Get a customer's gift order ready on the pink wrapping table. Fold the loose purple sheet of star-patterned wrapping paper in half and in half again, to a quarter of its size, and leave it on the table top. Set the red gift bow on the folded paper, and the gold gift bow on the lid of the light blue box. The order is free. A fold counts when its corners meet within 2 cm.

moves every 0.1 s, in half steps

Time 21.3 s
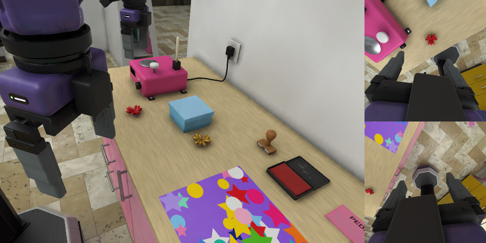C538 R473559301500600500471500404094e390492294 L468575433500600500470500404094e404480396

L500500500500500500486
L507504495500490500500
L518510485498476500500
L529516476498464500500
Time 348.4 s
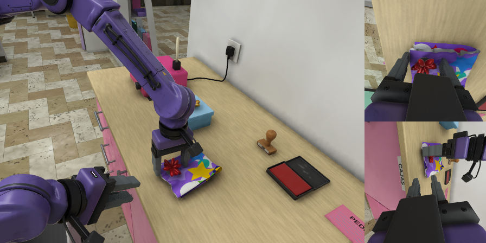C538 R481611328559555559539416538028e385555247 L501627359500600500590500544072e439526391

L498478500
L498460500
L500448500
L500442502
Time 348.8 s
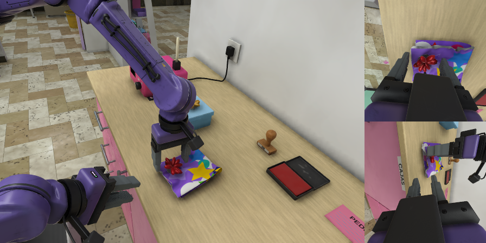C538 R481611328559555559539416538028e385555247 L501622359500600500590500544072e438522391

L500436502
L500432500
L498448500
hold
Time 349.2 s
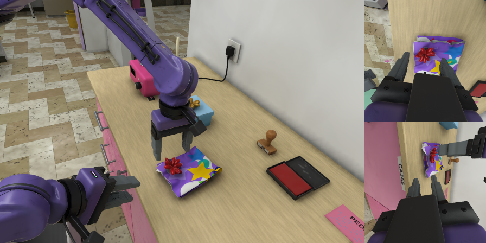C538 R481611328559555559539416538028e385555247 L501612359500600500590500544072e436515392

hold
hold
hold
R510506517502506498537 L518500516503498495497
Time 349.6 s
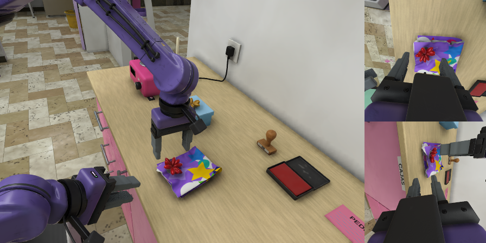C538 R481611328559555559539416538033e385555247 L501611359500600500590500544072e436515392

R519512536505510493500 L537500533505494491500
R526518555507514491500 L555500547507490489497
R531520560509516489500 L562500554507488489500
R532520558509516489500 L562502554507486489497
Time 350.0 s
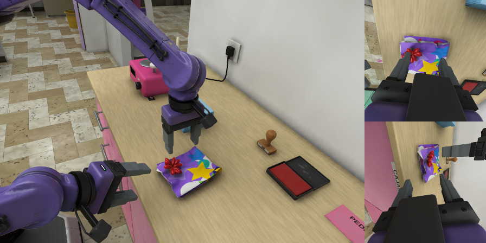C538 R485614337565550557538413533065e388561251 L509611366505600503587494548064e437517393

R536518554508518487500 L560504552507486489500
R539518549508518487500 L553516549507486489497
R543518547508518487500 L547530544507488489500
R550518541508516487500 L535550532507488489497
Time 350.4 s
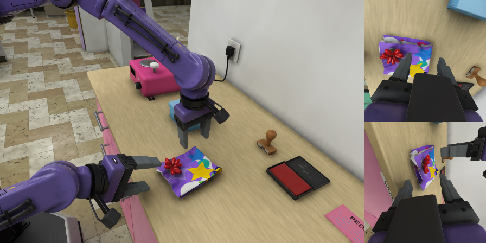C538 R491616345574543552535410525065e388576261 L517614374510599507583487554058e440523395

R551518535509516489500 L521560517507488489500e507542495
R540514523507512491500 L509548505505492491497
R522508511
L500508500502500498497
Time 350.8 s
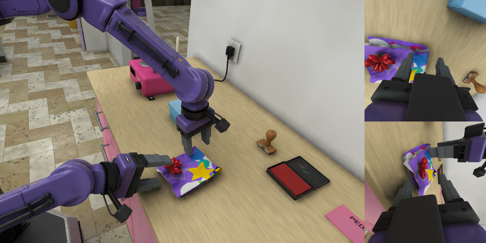C538 R497619349578538549532407520065e388584270 L519621376514598510580482557052e441528394

L498502500500500498500
L498500500500500500497
L500500500
L500500500500500500497
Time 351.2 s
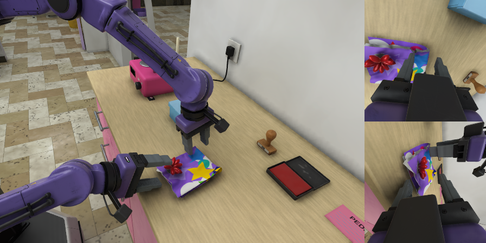C538 R497619349579537549532407520065e388585271 L519621376514598510580482557046e441528394

L500500500
L500500500500500500497
L500498500
L500498500500500500497
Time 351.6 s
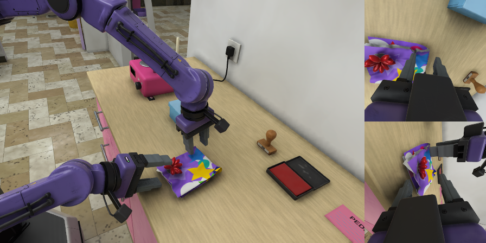C538 R497619349579537549532407520065e388585271 L519621376514598510580482557040e441529394

hold
L500500500500500500497
hold
L500500500500500500497
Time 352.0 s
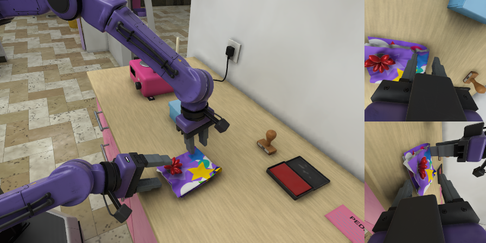C538 R497619349579537549532407520065e388585271 L519621376514598510580482557034e441529394

hold
L498500500500500500497
hold
L500500500500500500497
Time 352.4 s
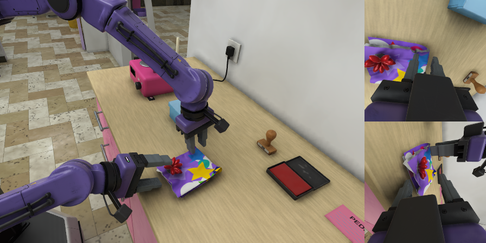C538 R497619349579537549532407520065e388585271 L519621376514598510580482557028e441528394

hold
L500500500500500500497
hold
L498500500500500500497
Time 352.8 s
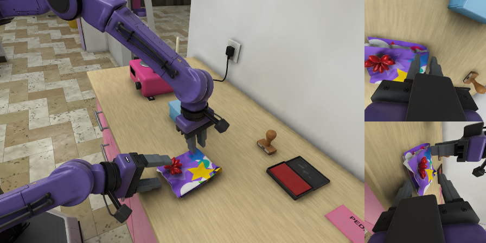C538 R497619349579537549532407520065e388585271 L519622376514598510580482557022e441529394

hold
L500498500500500500497
hold
L500498500500500500497
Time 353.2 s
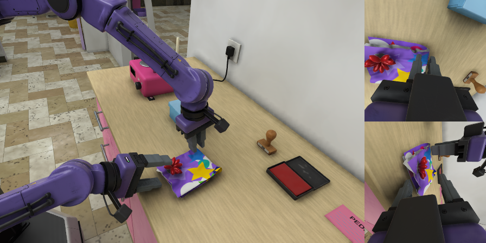C538 R497619349579537549532407520065e388585271 L519621376514598510580482557016e441528394

L500500500
L500500500500500500497
hold
L500500500500500500497
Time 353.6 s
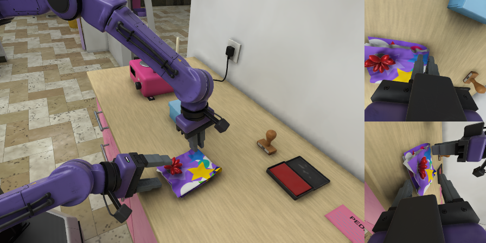C538 R497619349579537549532407520065e388585271 L519621376514598510580482557009e441529394

hold
L500500500500500500497
hold
L500500500500500500495
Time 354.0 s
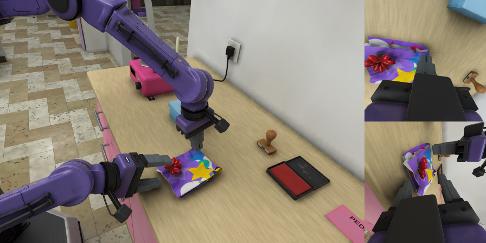C538 R497619349579537549532407520065e388585271 L519621376514598510580482557000e441529394

R507500505 L505504503
R516500510 L511508509500498500500
R527498517 L514510512
R531498518
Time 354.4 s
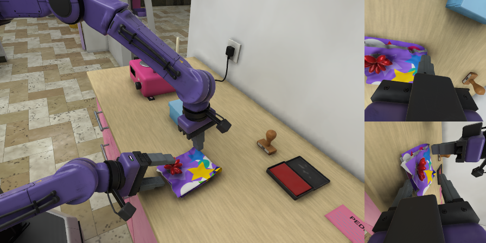C538 R499619350579537549532407520065e390584272 L521622377514598511579482558000e441531394

R533498518
R532500516
R526502513
R517504508
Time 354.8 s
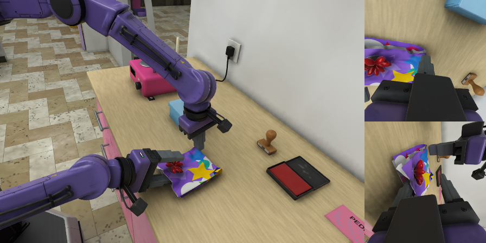C538 R504619353579537549532407520065e394582277 L521623377514598511579482558000e442532395

R509506505
hold
hold
hold
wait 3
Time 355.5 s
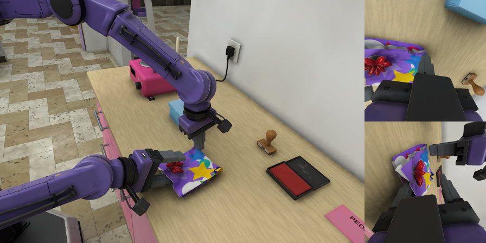C538 R505619353579537549532407520065e395581279 L521623377514598511579482558000e442532395

R498502500
hold
R498504500
R500504500
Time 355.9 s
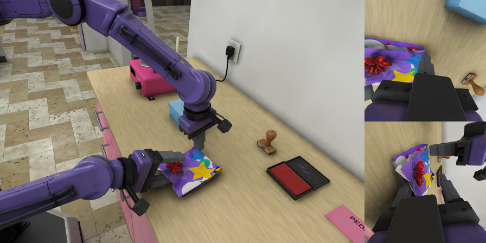C538 R505620353579537549532407520065e395582279 L521623377514598511579482558000e442532395

R500504500
R500504500
hold
R500504500
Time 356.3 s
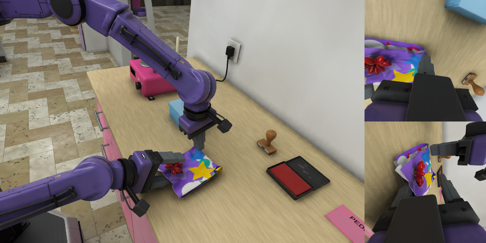C538 R505620353579537549532407520065e394582279 L521623377514598511579482558000e442532395

hold
R500504500
hold
R498504500
hold
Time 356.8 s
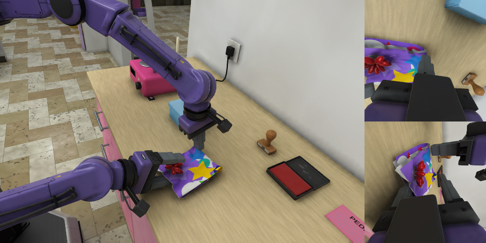C538 R505621353579537549532407520065e394582279 L521623377514598511579482558000e442532395

R500506500
hold
hold
R500500500
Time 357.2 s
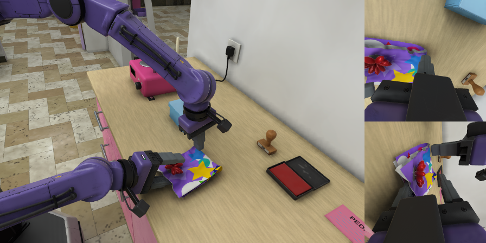C538 R505621353579537549531407520064e394582280 L521623377514598511579482558000e442532395

hold
hold
hold
hold
hold
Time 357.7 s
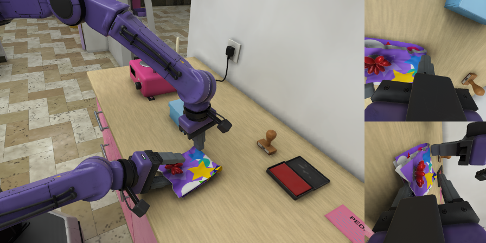C538 R505621353579537549532407520065e394582279 L521623377514598511579482558000e442532395

hold
R500502500 L502508502
L502518502
R500504500 L505524503
L507526505
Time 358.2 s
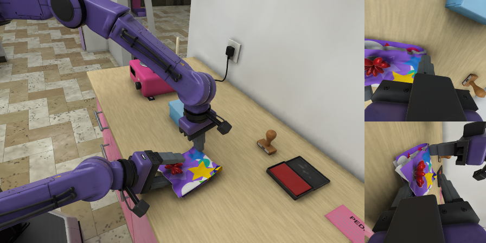C538 R505621353579537549532407520065e394582279 L521625377514598511579482558000e442534395

L507524505
L506522503
L504518501
L502512502
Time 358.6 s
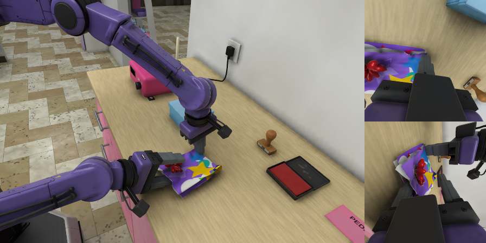C538 R505621353579537549531407520064e394582280 L522628378514598511579482558000e442538395

L500508502
hold
hold
hold
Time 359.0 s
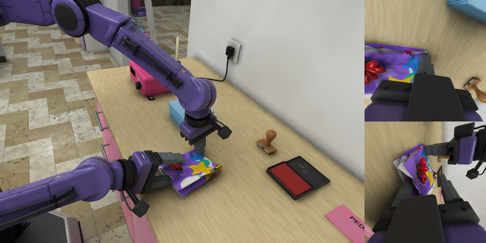C538 R505621353579537549531407520064e394582280 L522629378514598511579482558000e442538395

L500504500
hold
L502504502
L505504503
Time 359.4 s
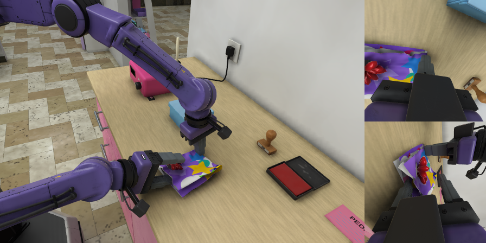C538 R505621353579537549531407520064e394582280 L522629378514598511579482558000e442538395

L507504505
L507504507
L507504507
L505504507
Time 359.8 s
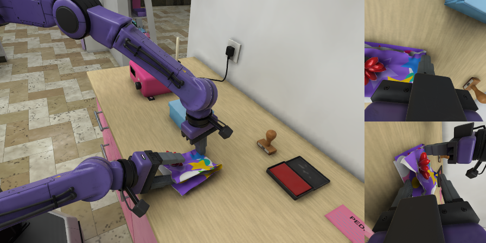C538 R505621353579537549531407520065e394582280 L523629379514598510579482558000e443540396

hold
hold
hold
hold
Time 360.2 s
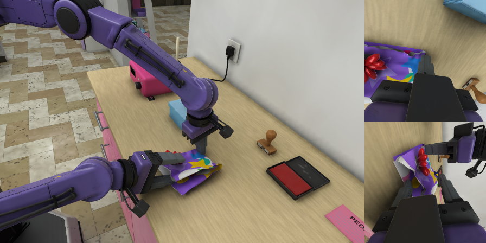C538 R505621353579537549531407520064e394582280 L523629379514598510579482558000e443540396

hold
L502506502
L502508502
L502510502
